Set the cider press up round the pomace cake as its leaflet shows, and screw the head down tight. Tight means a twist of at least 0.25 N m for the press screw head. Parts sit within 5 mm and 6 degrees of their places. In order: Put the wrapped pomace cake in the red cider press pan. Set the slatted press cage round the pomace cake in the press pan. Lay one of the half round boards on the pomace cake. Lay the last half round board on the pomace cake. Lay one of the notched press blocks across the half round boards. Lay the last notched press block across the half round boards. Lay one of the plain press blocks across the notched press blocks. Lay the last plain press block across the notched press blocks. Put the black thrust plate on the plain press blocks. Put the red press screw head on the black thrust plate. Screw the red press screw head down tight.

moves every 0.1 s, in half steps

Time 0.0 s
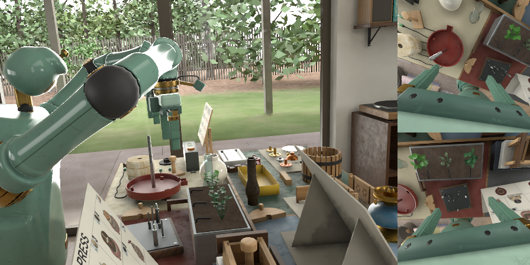C513 R475557478500600500527500404110e459515409 L456556555500600500528500404110e398512599

R498498499 L498498499
R498492499 L498492499
R496478499e492480499 L496478499e491476495
R496462499501500498500e487462499 L494462498501500498500e487456491
R494450500e484450502 L494450498e485446488
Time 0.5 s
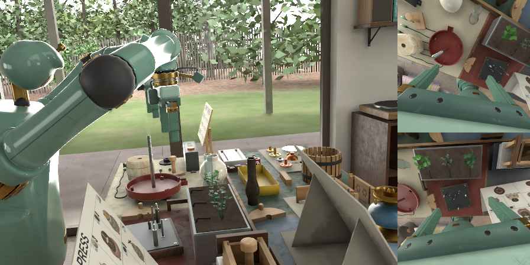C513 R474552478501600500527500404110e457510409 L456551555501600501528500404110e397507597

R496446499e483448504 L496446499e489446485
R500450500e483450504 L500448500e491448486
R502456501e485454505 L502456501e492454488
R500460500e488458504 L500462500e493460491
R500464500e490462505 L500464500e495462492
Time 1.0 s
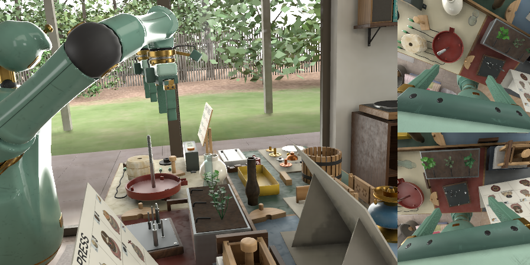C513 R474537478501600500527500404110e453497410 L455536555501600500527500404110e394493594

R502470501500500500500e492466503 L502470501500500500500e498466493
R502484501e497474503 L502484501e501474498
L502496501
L499500502500500500500
hold
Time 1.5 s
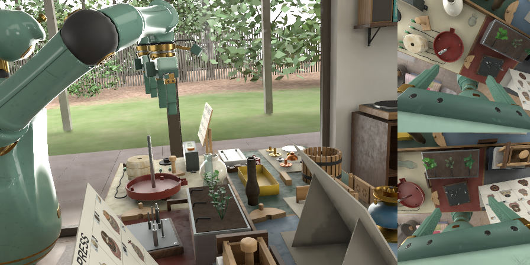C513 R475535478500600500527500404110e452492411 L456534555500600500527500404110e394488593

R500496500500500500500
hold
hold
R497500503501502503500
R493504508505504504500
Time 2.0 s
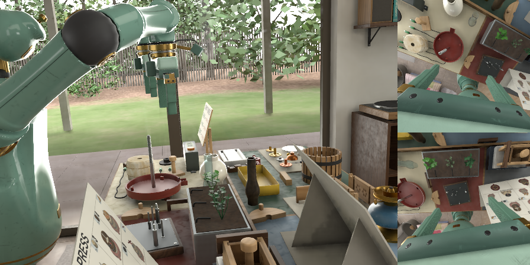C513 R474535479499600500526501403110e452492411 L456534555500600500527500404110e394488593

R488506515508504507500e503506499
R483506521511506511500e503506499
R478506528516510515500e505508498
R472508534519514518500e508514497
R467508541521518523500e510518497
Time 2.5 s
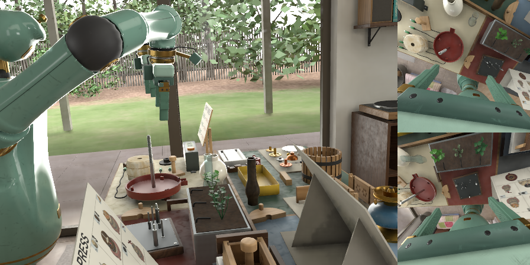C513 R469537486487598514515516403110e453494410 L456534555500600500527500404110e394488593

R465504546523522528500e510518497
R460498553526526533500e511520498
R454492557525530540500e513528494
R453484561527534547500e512526496
R458472563526538555500e512528496
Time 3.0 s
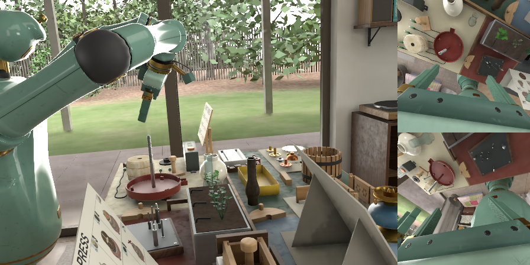C513 R458535502461581543478537410110e456500410 L456534555500600500527500404110e394488593

R462460565525542563500e513532494
R468448565524546571500e514536492
R480438563521550579500e513538490
R495430558516552587500e512538492
R513424554511552599500e511542489
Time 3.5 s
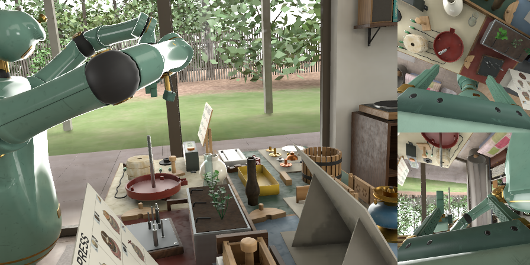C513 R453521517446540574425517436110e459509409 L456534555500600500527500404110e394488593

R534424545509550604500e512542492
R555424536509548611500e509542488
R573430526507546614500e507540488
R588440517505544615500e505538487
R598454506504540617500e503534486
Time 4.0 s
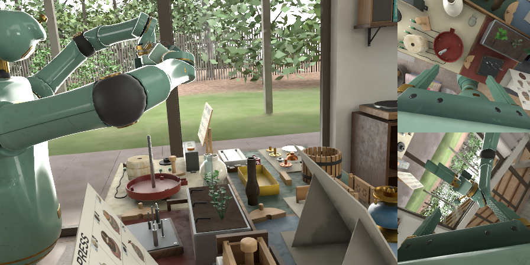C513 R470503526472488595430434471110e461518407 L456534555500600500527500404110e394488593

R604472497504538617500e501530485
R605496489501534618500
R599522482499530620500
R588546478499528620500
R572566474497526619500
